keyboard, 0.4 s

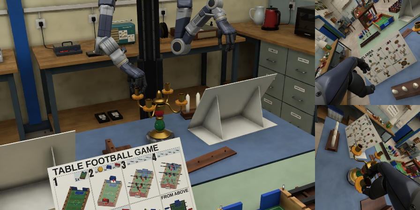R -111 575 1546, 0 100 -2, 97 0 -25, 20, tips 15 28 124, 25 64 126, 6 63 126, -10 40 60, -21 40 54. L 331 443 1782, 0 100 0, -46 0 89, 44, tips 15 -17 124, 24 -76 125, 6 -76 125, -10 -40 66, -22 -39 60. Base. Camera 811, -1 39 92, 100 3 0

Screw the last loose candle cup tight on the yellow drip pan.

R> e43 x15 thumb 1 4 -2 index -1 -1 -1 middle 0 -2 -2 ring 0 1 -2 little -1 1 -3
